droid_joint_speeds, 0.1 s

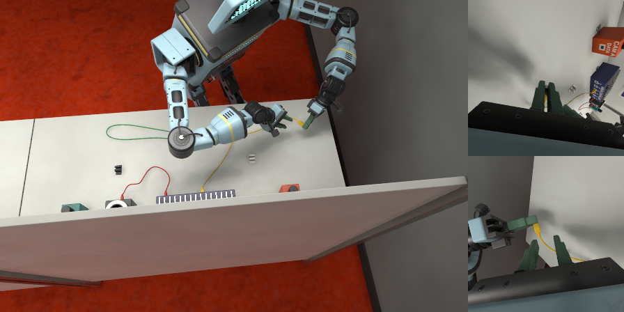R joints 109 40 -93 122 -119 44 -81, 474 -8 106, 34 65 -68, 0 -73 -69, 31. L joints 112 39 -96 98 -75 48 -120, 532 63 74, 8 -62 -78, 12 -77 62, 7. Torso joints 419. Base. Camera 824 -659 1341, -28 28 -92, 66 75 3

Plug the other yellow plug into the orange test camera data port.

[-0.19, -0.18, 0.03, -0.14, -0.30, -0.03, 0.21, 0.72, -0.24, -0.13, 0.12, -0.15, 0.22, -0.03, -0.50, 1.00, 0.000, 0.000, 0.000, 0.00]
